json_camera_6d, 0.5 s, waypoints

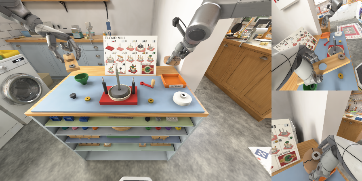R 212 -183 523, -35 43 84, 74 -43 52, 58, tips 10 0 134, 17 100 136, 7 48 67, -11 47 60. L -322 -156 442, 16 88 45, -82 37 -44, 43, tips 14 -20 134, 26 -80 135, 7 -80 136, -11 -47 60. Camera 381, 0 -77 -63
{"right": {"position": [0.212, -0.183, 0.523], "rotation": [-0.582, -0.796, 0.166, 0.736, -0.429, 0.524], "gripper": 0.058, "thumb": [0.010, 0.000, 0.134], "index": [0.017, 0.100, 0.136], "middle": [0.007, 0.048, 0.067], "ring": [-0.011, 0.047, 0.060]}, "left": {"position": [-0.322, -0.156, 0.442], "rotation": [0.551, 0.302, -0.778, -0.820, 0.370, -0.437], "gripper": 0.043, "thumb": [0.014, -0.020, 0.134], "index": [0.026, -0.080, 0.135], "middle": [0.007, -0.080, 0.136], "ring": [-0.011, -0.047, 0.060]}}

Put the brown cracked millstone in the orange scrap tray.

{"right": {"position": [0.263, -0.148, 0.580], "rotation": [-0.594, -0.790, 0.154, 0.723, -0.440, 0.532], "gripper": 0.042, "thumb": [0.011, 0.035, 0.132], "index": [0.018, 0.065, 0.133], "middle": [0.007, 0.048, 0.067], "ring": [-0.011, 0.047, 0.060]}, "left": {"position": [-0.322, -0.156, 0.442], "rotation": [0.550, 0.302, -0.778, -0.820, 0.369, -0.437], "gripper": 0.028, "thumb": [0.015, -0.038, 0.130], "index": [0.025, -0.071, 0.134], "middle": [0.006, -0.071, 0.134], "ring": [-0.011, -0.047, 0.060]}}
